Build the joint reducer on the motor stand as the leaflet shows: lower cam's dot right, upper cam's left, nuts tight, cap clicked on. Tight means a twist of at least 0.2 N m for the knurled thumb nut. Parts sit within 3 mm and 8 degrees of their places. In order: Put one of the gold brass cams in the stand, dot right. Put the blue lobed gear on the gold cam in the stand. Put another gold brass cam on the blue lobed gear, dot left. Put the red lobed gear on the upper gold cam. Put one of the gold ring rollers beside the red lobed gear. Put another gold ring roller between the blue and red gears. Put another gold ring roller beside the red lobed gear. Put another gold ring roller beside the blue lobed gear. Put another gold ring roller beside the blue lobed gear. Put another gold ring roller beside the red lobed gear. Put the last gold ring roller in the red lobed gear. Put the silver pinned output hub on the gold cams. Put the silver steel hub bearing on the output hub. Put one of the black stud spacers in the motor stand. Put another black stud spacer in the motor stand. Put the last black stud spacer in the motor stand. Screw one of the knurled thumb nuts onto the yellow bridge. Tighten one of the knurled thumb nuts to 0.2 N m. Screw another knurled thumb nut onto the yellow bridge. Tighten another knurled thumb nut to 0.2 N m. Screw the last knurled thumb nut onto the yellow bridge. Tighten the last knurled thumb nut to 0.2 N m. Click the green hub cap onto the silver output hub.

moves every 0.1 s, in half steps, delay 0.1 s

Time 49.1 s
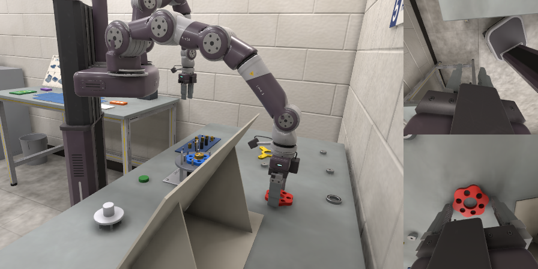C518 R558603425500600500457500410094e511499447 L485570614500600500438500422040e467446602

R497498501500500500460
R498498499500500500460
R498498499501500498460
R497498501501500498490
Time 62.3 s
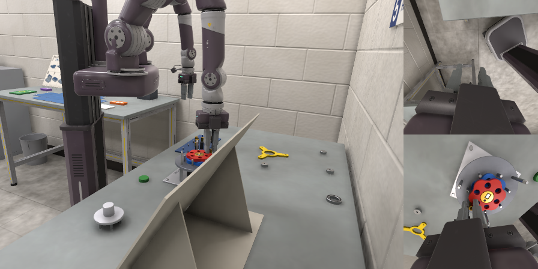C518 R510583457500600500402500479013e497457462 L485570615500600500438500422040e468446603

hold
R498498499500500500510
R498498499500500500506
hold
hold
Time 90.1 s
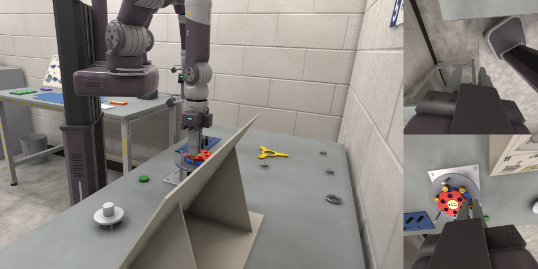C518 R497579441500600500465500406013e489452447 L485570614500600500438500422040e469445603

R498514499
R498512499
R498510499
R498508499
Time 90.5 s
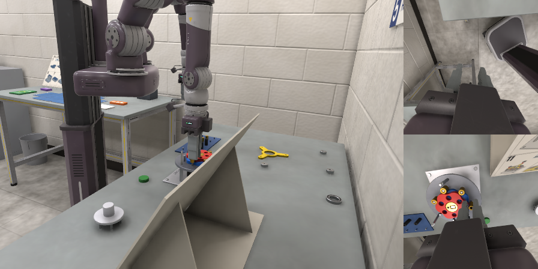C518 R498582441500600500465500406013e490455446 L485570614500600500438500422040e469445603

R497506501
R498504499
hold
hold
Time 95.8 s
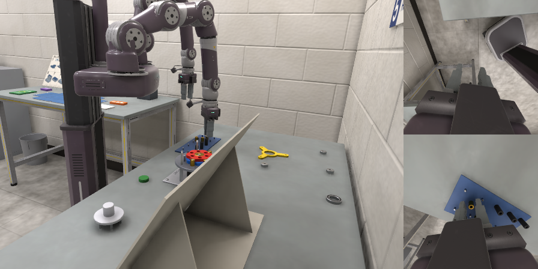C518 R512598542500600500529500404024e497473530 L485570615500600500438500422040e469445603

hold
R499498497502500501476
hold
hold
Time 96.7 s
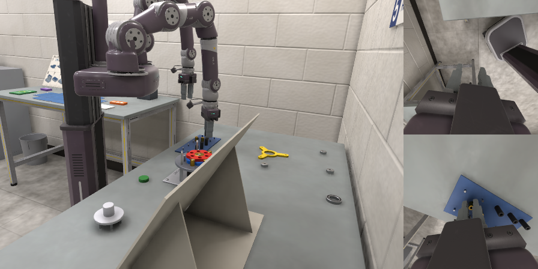C518 R512598542499600500529500404013e497473529 L485570615500600500438500422040e469445603

R492436464
R485422438498498499500
R480426413
R476442393499498502500
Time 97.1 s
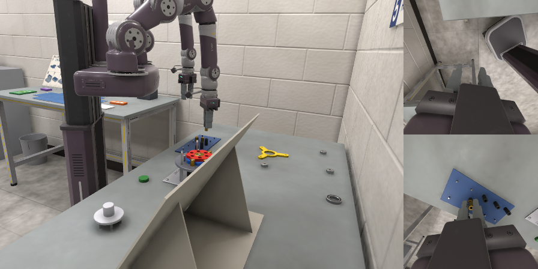C518 R510583533501600501530500405013e495460523 L485570615500600500438500422040e469445603

R475458383499498502500
R473468378497496501500
R470478374
R470486374499498502500
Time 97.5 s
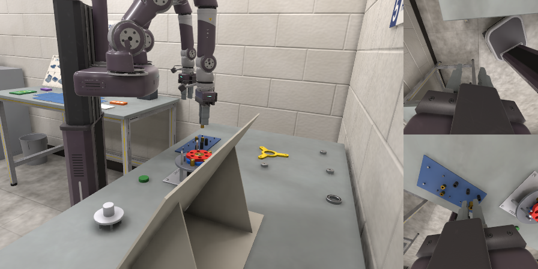C518 R504575508501600500532500405013e495448506 L485570615500600500438500422040e469445603

R472490375499496502500
R475492374
R475498374498498499500
R472504375496496498500
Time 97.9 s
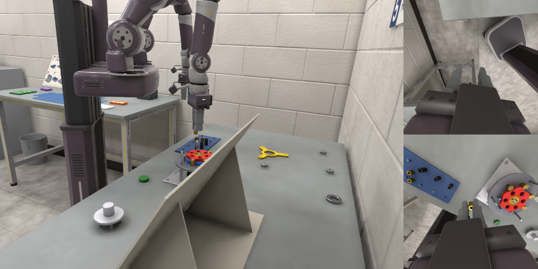C518 R498573477500600502534502406013e496445476 L485570615500600500438500422040e469445603

R473508382496496500500
R476512391
R480514413497498501500
R485514438
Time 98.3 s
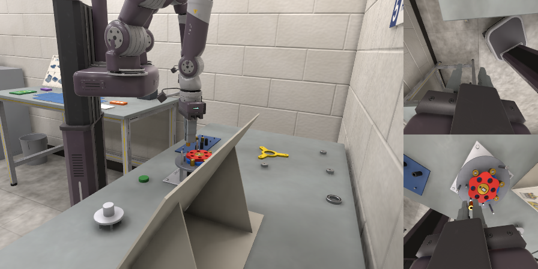C518 R493575456500600502536501407013e492447458 L485570614500600500438500422040e469446603

R492512462
R496510482497500501500
R497506492
hold
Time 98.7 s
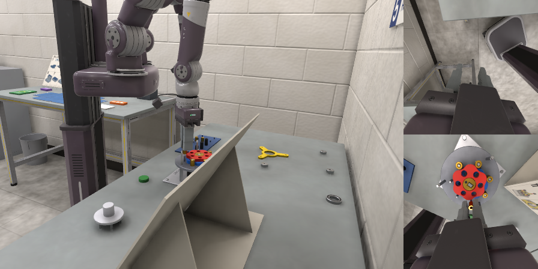C518 R491578449500600500537500407013e490451449 L485570614500600500438500422040e469445603

hold
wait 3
R499498502
hold
hold
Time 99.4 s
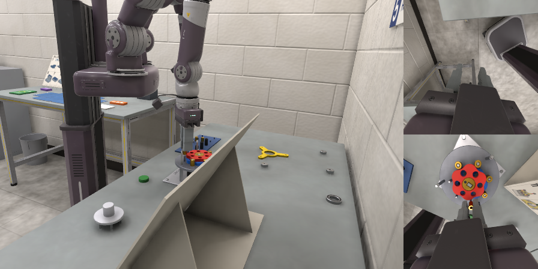C518 R491578449500600500537500407013e490451449 L485570614500600500438500422040e469445603

hold
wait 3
R497502501
R497506501
R497512501
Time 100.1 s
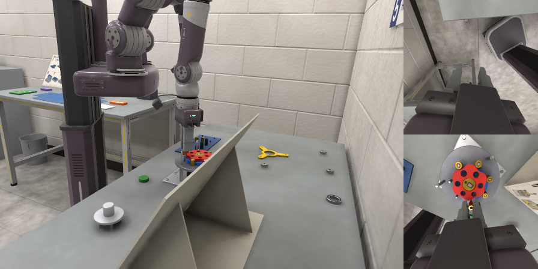C518 R491579449500600500537500407013e491451449 L485570614500600500438500422040e469445603

R497516501
R498514499
R498510499
R497508501
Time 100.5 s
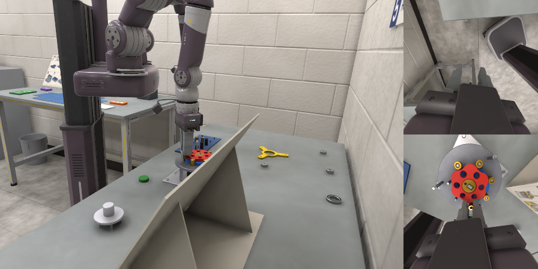C518 R491582449500600500537500407013e493455448 L485570614500600500438500422040e469445603

R497506501
hold
hold
R498500499500500500510
R498500499500500500506
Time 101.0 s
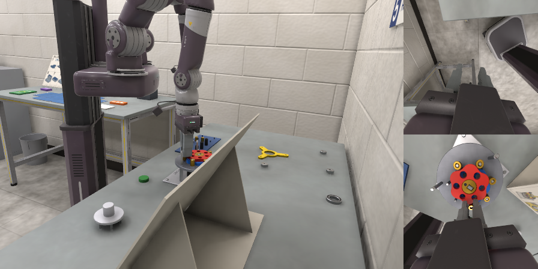C518 R491583449500600500537500407013e493456448 L485570614500600500438500422040e469445603

hold
hold
hold
hold
R497484501
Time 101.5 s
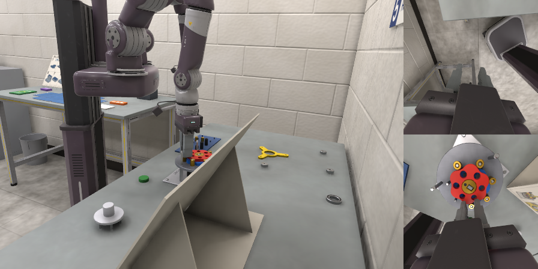C518 R491583449500600500537500407019e493456448 L485570614500600500438500422040e469446603

R499468502
R500460509
R501458521500500500505
R506468550500502500500
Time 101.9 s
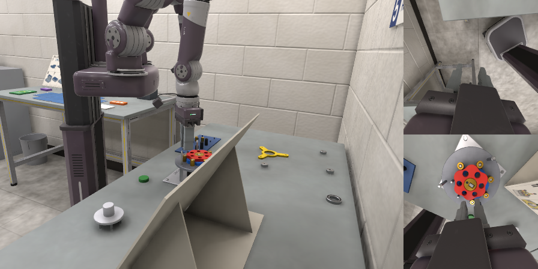C518 R491576451500600500537500407020e490450450 L485570614500600500438500422040e469446603

R513484583500504500500
R516500603500504500500e537500594
R517510610503504499500e538510601
R518514613503504499500e530516608
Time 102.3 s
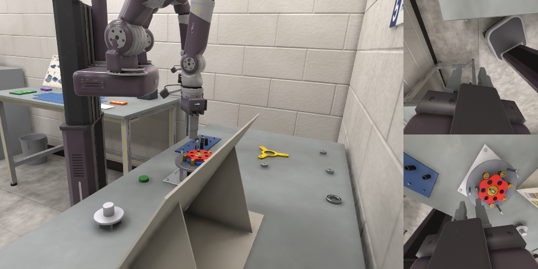C518 R495574472500600499534499406024e496447473 L485570615500600500438500422040e469445603

R519516611503506499500e518518608
R517520610e510522607
R515522609504504500500e504524601
R517524610504506500500
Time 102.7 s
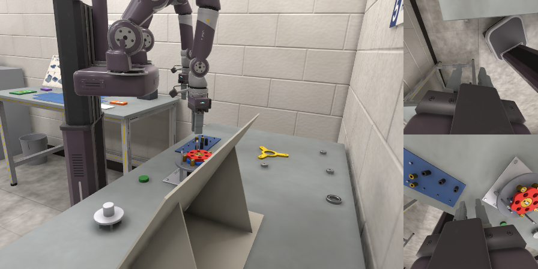C518 R499578493500600499531499405024e499450491 L485570615500600500438500422040e469445603

R518526608
R517530606503504499500
R517532606503506499500e482538574 Le502500501
R516534600
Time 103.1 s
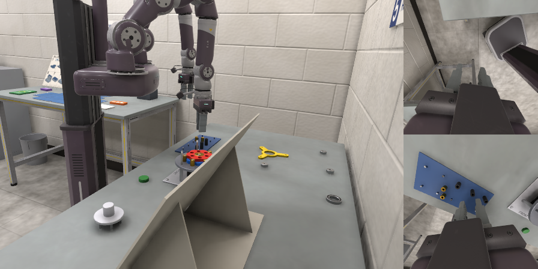C518 R503584518499600500527500404024e497456512 L485570615500600500438500422040e469445603

R515534589501502498500
R512528565501502498500
R505522539503502499500
R501512516
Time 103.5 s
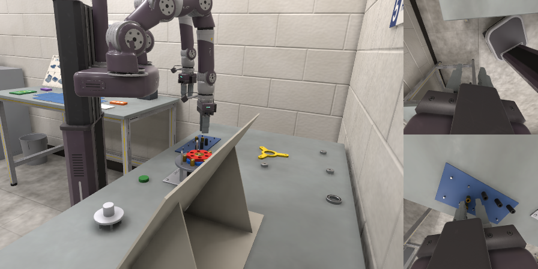C518 R507592535500600499524499403024e494466525 L485570615500600500438500422040e469445603

hold
R499500497
hold
hold
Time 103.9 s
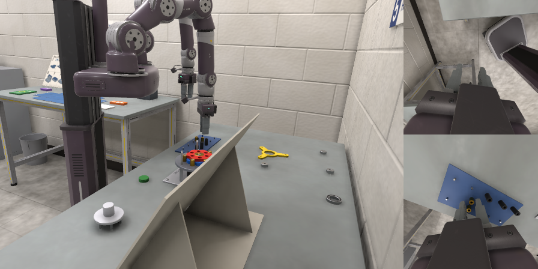C518 R507592535500600500524500403024e495466525 L485570615500600500438500422040e469445603

hold
hold
R497500496
hold
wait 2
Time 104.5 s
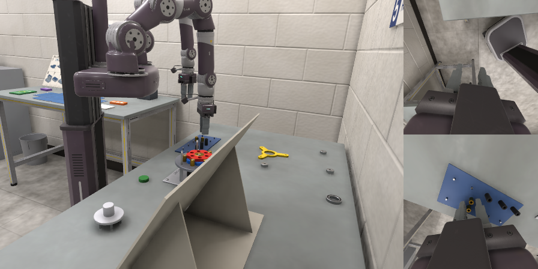C518 R507592535500600500524500403024e495466525 L485570615500600500438500422040e469445603

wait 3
R499510497
R499522497
R501526498
R500524500
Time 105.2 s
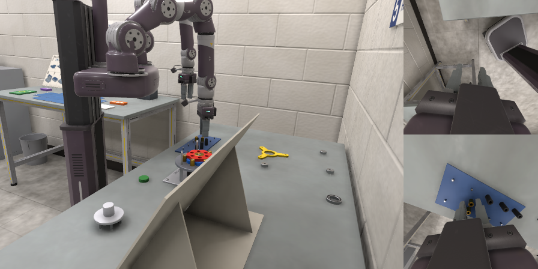C518 R507596535500600500524500403024e496469526 L485570615500600500438500422040e469445603

R498514499
hold
hold
R499498497500500500476
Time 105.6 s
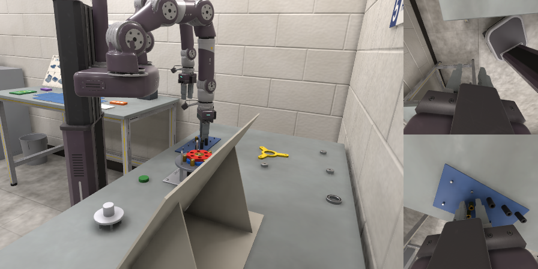C518 R507599535500600500524500403024e496472527 L485570615500600500438500422040e469445603

hold
hold
R498498499
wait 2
R497482492
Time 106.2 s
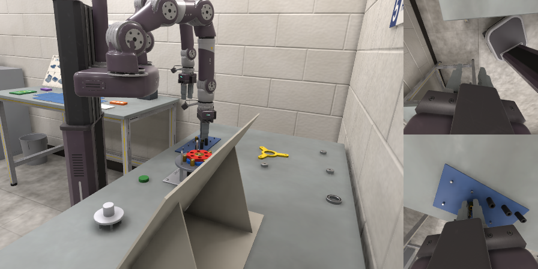C518 R507599535500600500524500403013e496472527 L485570615500600500438500422040e469445603

R496464482500502500500
R492446455500504500500
R486436427500506500500
R483436406500508500500
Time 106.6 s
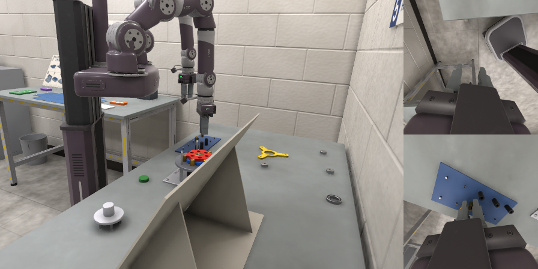C518 R505588526501600501522500402013e495461519 L485570615500600500438500422040e469445603

R481444393499510502500
R478454385499510502500
R479460383499510502500
R479464383499510502500
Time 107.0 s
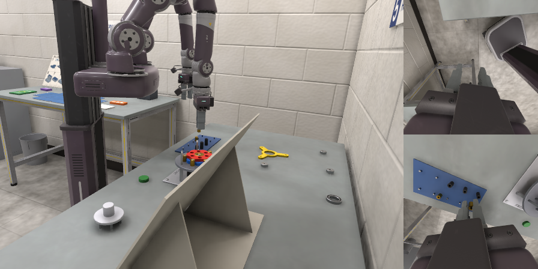C518 R501577502500600501515501401013e495450500 L485570615500600500438500422040e469445603

R480468382497510501500
R479476379497510501500
R479484379497510501500
R480496386497510501500
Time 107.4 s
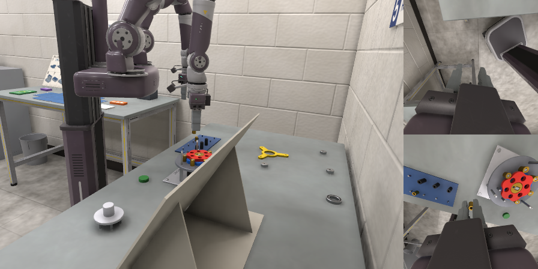C518 R496572477500600501507501400013e492444476 L485570615500600500438500422040e469445603

R483506399498508499500
R488516424496506498500
R493524449496504500500
R496524473497502501500
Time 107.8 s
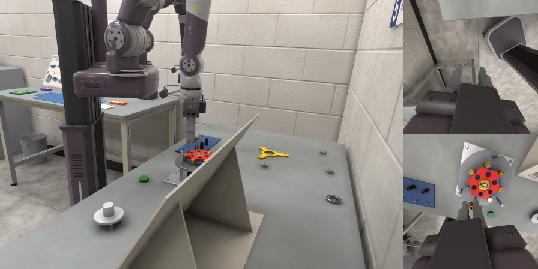C518 R493575460500600500502500400013e490448461 L485570614500600500438500422040e469445603

R498518490
R498508499
hold
R498500499
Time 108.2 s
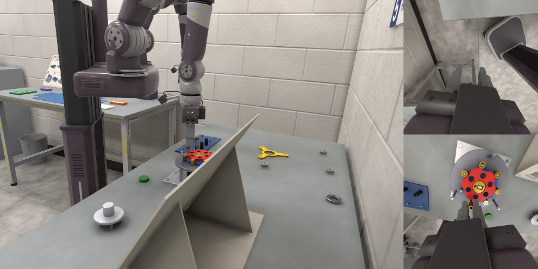C518 R493578458500600500502500400013e492450459 L485570614500600500438500422040e469445603

hold
hold
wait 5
R499498502
hold
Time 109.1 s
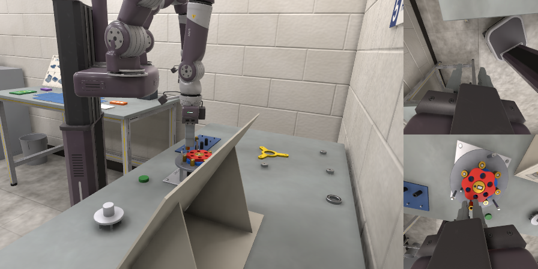C518 R493578458500600500502500400013e492451459 L485570614500600500438500422040e469445603

hold
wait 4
R498502499
R498506499
R497512501
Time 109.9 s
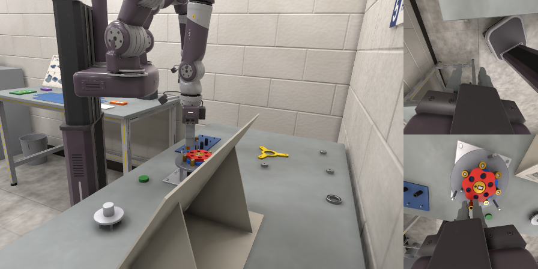C518 R493578458500600500502500400013e492451459 L485570614500600500438500422040e469445603

R497516501
R498514499
R498508499
R498506499
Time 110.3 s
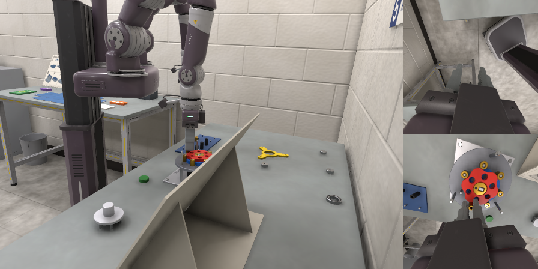C518 R493582459500600500502500400013e494454458 L485570614500600500438500422040e469445603

R498506499
R498504499
hold
hold
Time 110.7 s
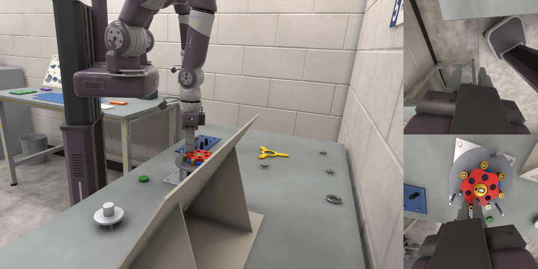C518 R493583459500600500502500400013e495456458 L485570615500600500438500422040e469445603

R498498499500500500510
R498498499500500500506
hold
hold
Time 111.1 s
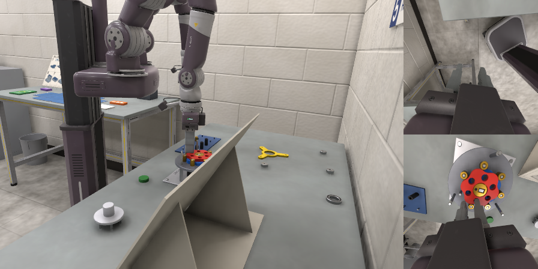C518 R493583458500600500502500400019e495455458 L485570614500600500438500422040e469445603

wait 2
R499484502
R500466504
R509446522500502500500
R518436543500502500505
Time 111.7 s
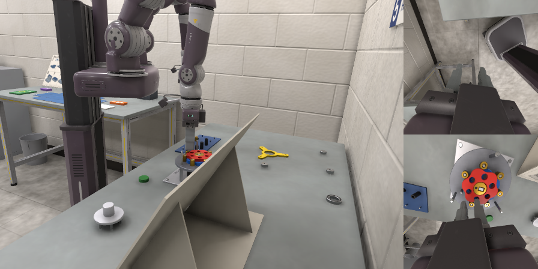C518 R494578459500600500502500400019e491449462 L485570614500600500438500422040e469445603

R528452573500504500500
R536476595
R537498607502504501500
R533510610502506501500
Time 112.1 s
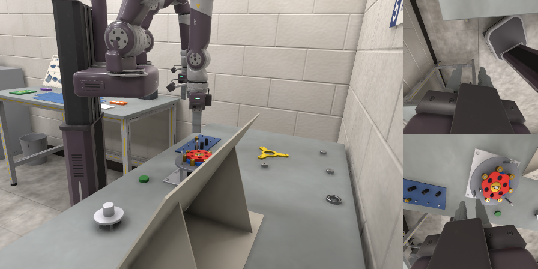C518 R500570476500600500499500400024e493444480 L485570615500600500438500422040e469445603

R528518611503506499500
R519526611501504498500
R510530611503506499500
R506534611503506499500
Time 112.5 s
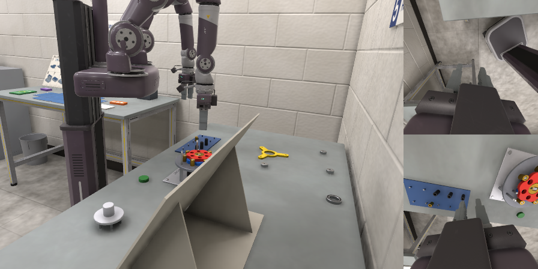C518 R504577500500600499495499400024e497451501 L485570615500600500438500422040e469445603

R498538609503504499500
R491540608502504501500
R487540604503504499500
R483538593503504499500
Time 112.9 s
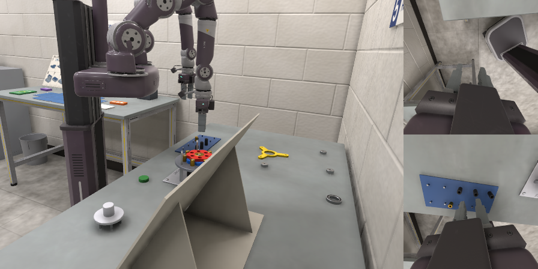C518 R503586523500600499491499400024e496460522 L485570615500600500438500422040e469445603

R486526570e477530544
R492516546503502499500
R498506521e463518485
Re466510474
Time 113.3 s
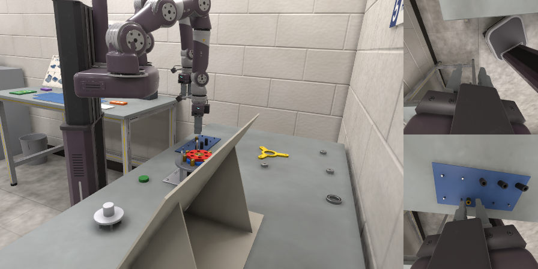C518 R500592535500600500489500401024e493465530 L485570615500600500438500422040e469445603

Re468508470
Re467510472
R498498499
hold
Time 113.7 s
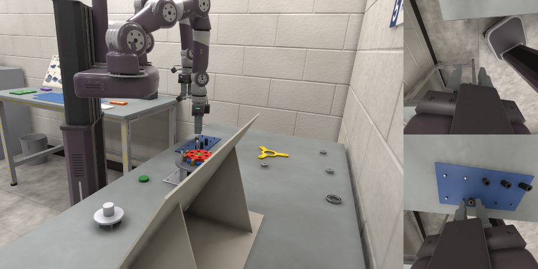C518 R500592536501600500489500401024e493465529 L485570615500600500438500422040e469445603

hold
hold
hold
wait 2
R502510496501500498500
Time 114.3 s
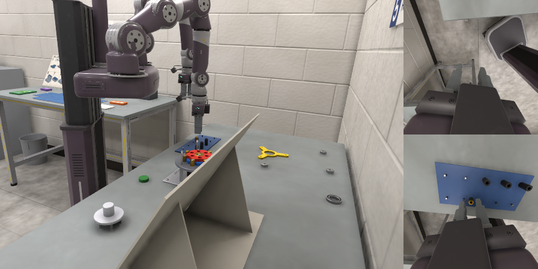C518 R500592536501600500489500401024e493465529 L485570615500600500438500422040e469445603

R502522496
R501526498
R498524499502500501500
R498514499
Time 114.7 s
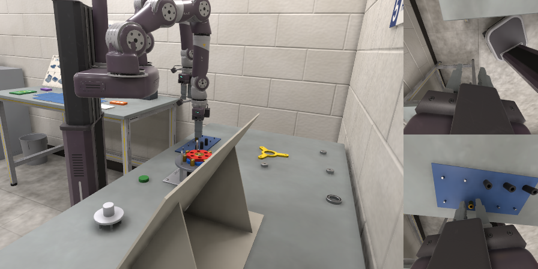C518 R501598536501600500489500401024e493470529 L485570615500600500438500422040e469445603

hold
hold
R498498499500500500476
hold
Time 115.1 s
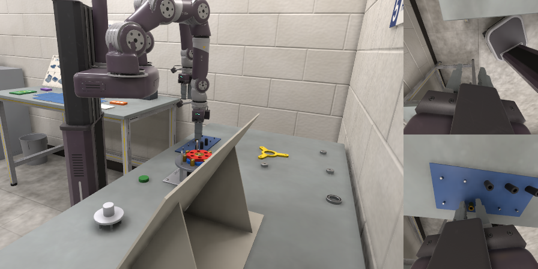C518 R501598536500600501489501401013e493471529 L485570615500600500438500422040e469445603

hold
R499498497
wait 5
R497500496
hold
